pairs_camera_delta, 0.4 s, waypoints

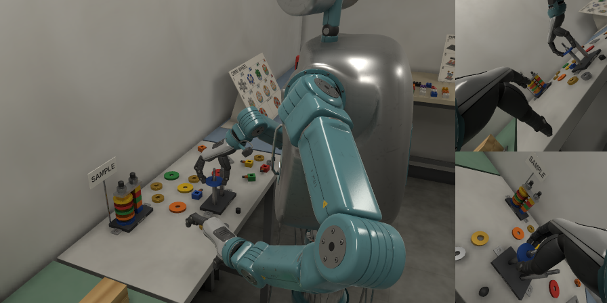R -44 85 1217, -4 88 47, -98 -11 14, 47, tips 17 13 124, 21 74 126, 4 76 125. L -56 223 978, -41 48 78, 49 83 -25, 96, tips 15 12 123, 21 -106 124, 4 -106 125. Base. Camera 710, 0 -90 -44

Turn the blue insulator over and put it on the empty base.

R: position x=+0 y=+10 z=+4 grip=-15 thumb thumb_x=-1 thumb_y=+5 thumb_z=-1 index index_x=+0 index_y=-3 index_z=+0 middle middle_x=+0 middle_y=-1 middle_z=+0 | L: position x=+0 y=+0 z=+0 | base forward=+0 left=+0 turn_left=+0.0
